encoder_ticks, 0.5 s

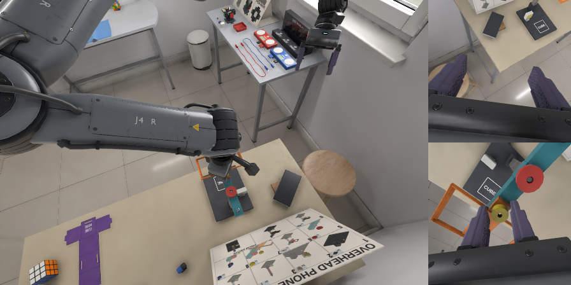R joints 60 78 -102 121 -55 -26 -64, 269 -378 244, 0 0 -100, 16 -99 0, 33. L joints 13 45 -34 118 -59 -15 -139, 374 82 334, 15 -71 -69, -98 -21 0, 94. Torso joints 657. Base. Camera 407 -561 818, -34 39 -86, 85 51 -10
2725,2939,887,3422,1423,1757,1318,33,2192,2565,1662,3392,1375,1883,467,94,657,0,0,2048

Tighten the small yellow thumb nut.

2724,2943,887,3424,1425,1756,544,33,2192,2565,1662,3392,1375,1883,467,94,657,0,0,2048
